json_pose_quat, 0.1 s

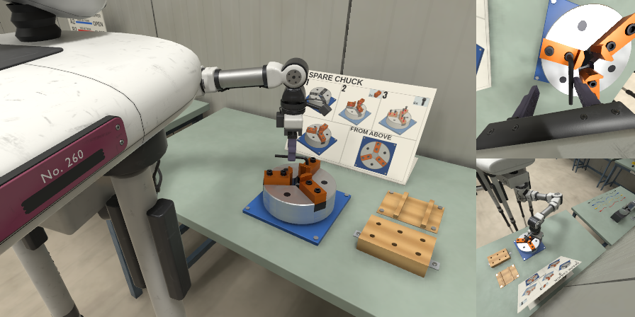R 654 -235 992, -2 -1 -100, -97 -25 2, 67. Base. Camera -149 -406 1463, 79 33 -52, 36 -93 -4
{"arm": {"position": [0.654, -0.235, 0.992], "rotation": [0.007, 0.790, -0.614, -0.004], "gripper": 0.067}, "base": [0.000, 0.000, 0.000]}

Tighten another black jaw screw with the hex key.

{"arm": {"position": [0.653, -0.239, 0.991], "rotation": [0.002, 0.781, -0.624, 0.000], "gripper": 0.043}}
